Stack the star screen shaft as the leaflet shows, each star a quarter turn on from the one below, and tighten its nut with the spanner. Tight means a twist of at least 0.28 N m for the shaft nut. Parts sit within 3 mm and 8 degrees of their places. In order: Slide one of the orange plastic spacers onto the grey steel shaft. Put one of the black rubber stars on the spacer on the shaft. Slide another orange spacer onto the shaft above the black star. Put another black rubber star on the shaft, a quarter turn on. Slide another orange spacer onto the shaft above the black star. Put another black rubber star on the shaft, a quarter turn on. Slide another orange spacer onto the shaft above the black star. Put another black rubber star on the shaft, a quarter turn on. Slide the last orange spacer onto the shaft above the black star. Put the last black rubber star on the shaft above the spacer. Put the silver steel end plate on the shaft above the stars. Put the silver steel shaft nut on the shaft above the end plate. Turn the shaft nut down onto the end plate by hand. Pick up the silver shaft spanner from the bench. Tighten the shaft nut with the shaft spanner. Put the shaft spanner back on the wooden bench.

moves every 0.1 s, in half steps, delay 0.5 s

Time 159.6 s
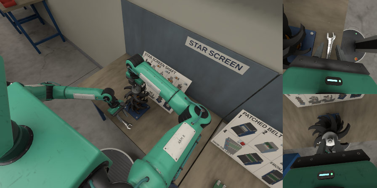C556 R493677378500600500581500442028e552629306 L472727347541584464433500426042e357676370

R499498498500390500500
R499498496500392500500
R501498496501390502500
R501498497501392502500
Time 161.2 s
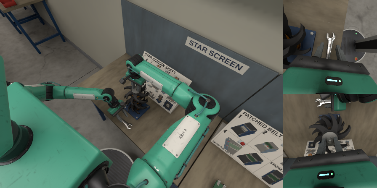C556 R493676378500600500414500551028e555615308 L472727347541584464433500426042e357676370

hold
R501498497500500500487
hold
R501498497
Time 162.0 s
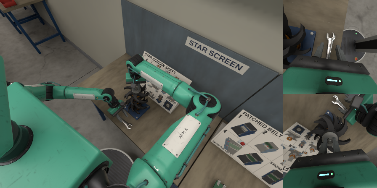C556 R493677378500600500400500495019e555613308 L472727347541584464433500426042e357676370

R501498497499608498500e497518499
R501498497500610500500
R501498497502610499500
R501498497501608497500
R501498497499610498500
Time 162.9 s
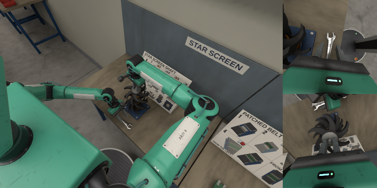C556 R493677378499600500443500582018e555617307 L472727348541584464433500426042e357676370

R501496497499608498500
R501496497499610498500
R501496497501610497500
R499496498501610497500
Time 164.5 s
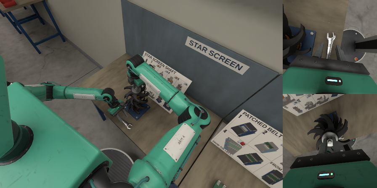C556 R493677378500600500550500413018e552631306 L472727347541584464433500426042e357676370

hold
hold
R497494499500498500510
hold
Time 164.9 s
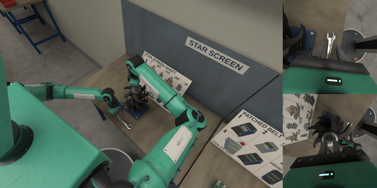C556 R493677377500600500472500404018e550637305 L472727348541584464433500426042e357676370

hold
hold
R501500497500492500500
R501500497500456500500
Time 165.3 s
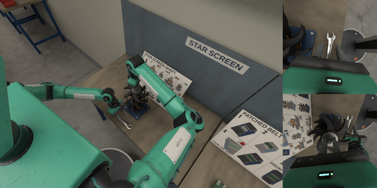C556 R493677377500600500454500411018e549639305 L472727347541584464433500426042e357676370

R501498496500414500500
R501498496500394500500
R501498496500390500500
R501498497501390502500
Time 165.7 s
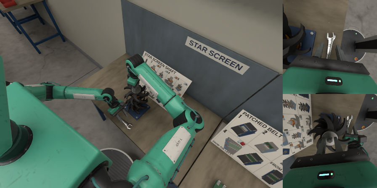C556 R493677378500600500455500411028e549638305 L472727348541584464433500426042e357676370

R499498498501390502500
R499498498500392500500
R501498496500390500500
R501498496500390500500
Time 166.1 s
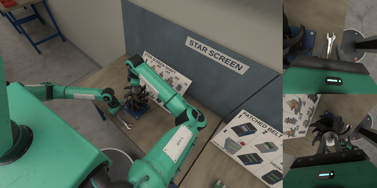C556 R493677378500600500504500400028e550635305 L472727347541584464433500426042e357676370

R501498497498392501500
R501498497498392501500
R499498498501390502500
R499498498501390502500
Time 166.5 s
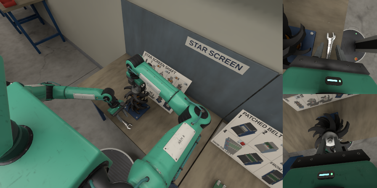C556 R493677378500600500575500434028e552629306 L472727347541584464433500426042e357676370

R501496497500392500500
R501498496500390500500
R499498496501392502500
R501498497498390501500
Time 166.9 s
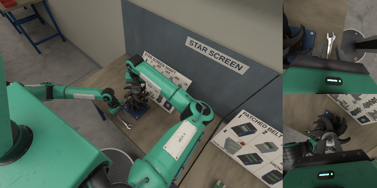C556 R493677378500600499600500509028e553624307 L472727347541584464433500426042e357676370

R501498497498392501500
R499498498501390502500
R499498498501390502500
R501498496500390500500
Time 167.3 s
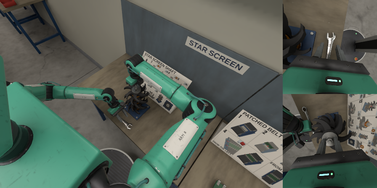C556 R493677378500600500563500578028e554621307 L472727347541584464433500426042e357676370

R499498496500392500500e499496503
R499498496500392500500
R501498497500392500500
R501498497500390500500
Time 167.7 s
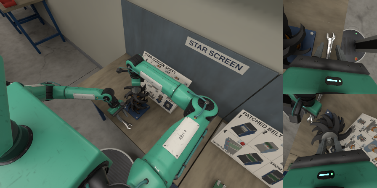C556 R493677378500600500487500599028e554617308 L472727348541584464433500426042e357676370

R501498497498398501500
R499500498498434501500
R501502496500476500500
R501500496
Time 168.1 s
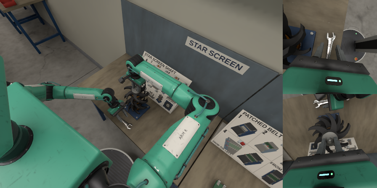C556 R493677378500600500420500560028e555616308 L472727347541584464433500426042e357676370

hold
R499498498500500500487
hold
hold
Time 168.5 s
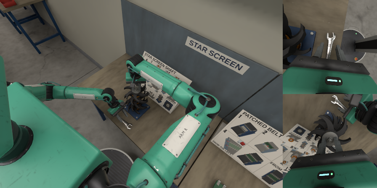C556 R493677378500600500400500496028e554614308 L472727347541584464433500426042e357676370

hold
R501498497500508500496
R501498497500542500500
R501498497502580499500
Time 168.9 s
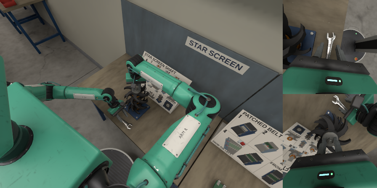C556 R493677378500600500400500494018e555614308 L472727347541584464433500426042e357676370

R501498497502600499500
R501498497502602499500
R501498497502602499500
R501498497501604497500
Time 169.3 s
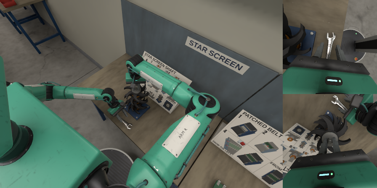C556 R493677378500600500400500500018e555614308 L472727347541584464433500426042e357676370

R501498497499602498500
R501498497500602500500
R501498497500602500500
R501498497499602498500
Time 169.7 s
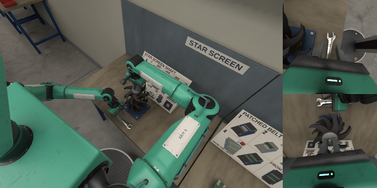C556 R493677378500600500424500565018e555616308 L472727348541584464433500426042e357676370

R501498497499602498500
R501498497501604497500
R501498497499604498500
R501498497500604500500
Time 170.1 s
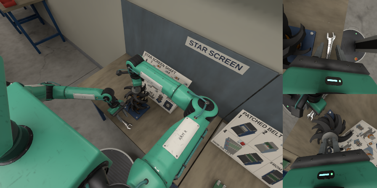C556 R493677378500600500490500599018e554618307 L472727347541584464433500426042e357676370

R501498497502604499500
R501498497501604497500
R501496497499602498500
R501496497500602500500
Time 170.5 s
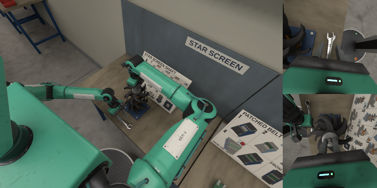C556 R493677378500600500560500580018e554621307 L472727347541584464433500426042e357676370

R501496497502602499500e496524495
R501496497501602497500
R501496497501602497500
R499496498502596499500
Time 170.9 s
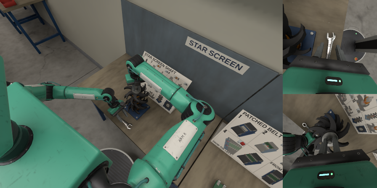C556 R493677378500600500599500516018e554624307 L472727348541584464433500426042e357676370

R499496498500562500500
hold
hold
hold
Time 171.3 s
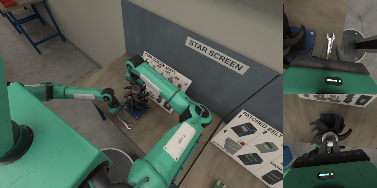C556 R493677378500600500583500445018e553629306 L472727348541584464433500426042e357676370

R501496497500500500516
hold
R499498496
hold
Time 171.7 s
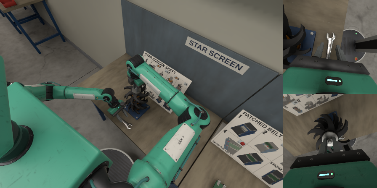C556 R493677378500600500558500419018e552631306 L472727347541584464433500426042e357676370

hold
hold
R501484497 L496516495500498500500
R501468497 L496534493
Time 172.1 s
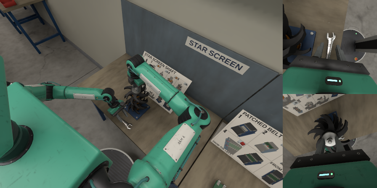C556 R493677378500600500558500419034e552631306 L472727348541584464433500426042e357676370

R499454498 L496544493500498500500
R499448496 L496546495500498500500
R499454498 L499538496
R501468497 L501528497
R501482497 L502516499
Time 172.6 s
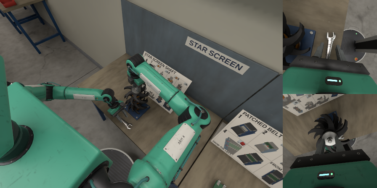C556 R493675378500600500558500419034e552631306 L471730347541584464434500425042e356676369

hold
L499502498
L499502498500500500460
L499502498500500500460
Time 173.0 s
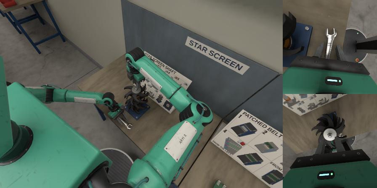C556 R493666378500600500558500419034e552626307 L471738347541584464434500425042e356679366

L499502498501500502464
hold
hold
hold
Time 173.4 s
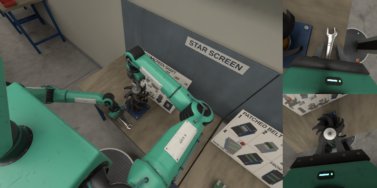C556 R493665378500600500558500419034e553625307 L471739347542584464434500425042e356679366

R517498486503498497500 L499484498500498500500
R538496475504496494540 L499462498500496500500
R563494460508494493540 L504430499500488500500
R580494448511490490533 L504410499500480500500
R591494443513488489500 L503402501500472500500
